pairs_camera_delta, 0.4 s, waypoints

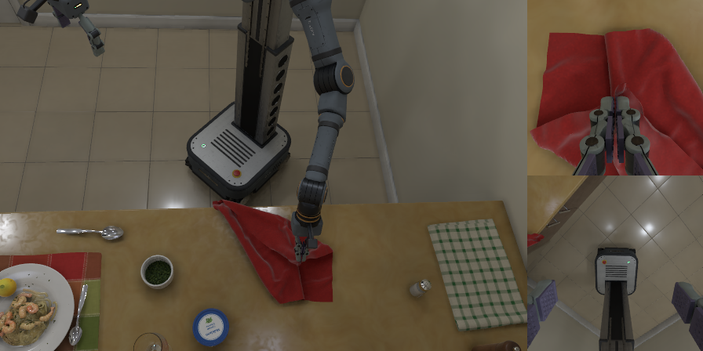R -405 -305 983, -8 45 89, -75 -62 24, 106. L 107 226 1255, -7 81 59, -99 0 -12, 0. Camera 1295, 8 -45 -89

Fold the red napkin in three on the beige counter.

R: position x=+0 y=+0 z=+0 rotation rx=+0.1 ry=+0.0 rz=+0.0 grip=+1 | L: position x=+8 y=-12 z=-12 rotation rx=+6.0 ry=-7.6 rz=+6.9 grip=+1
